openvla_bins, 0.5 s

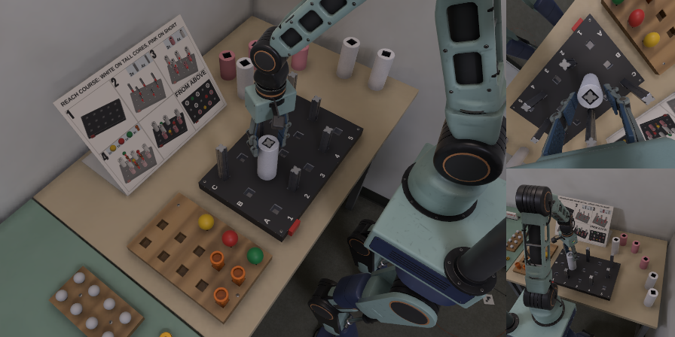R 37 -62 978, 0 57 82, -91 35 -24, 61. Camera 929, 0 -57 -82

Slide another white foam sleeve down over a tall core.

120 55 98 128 127 128 114
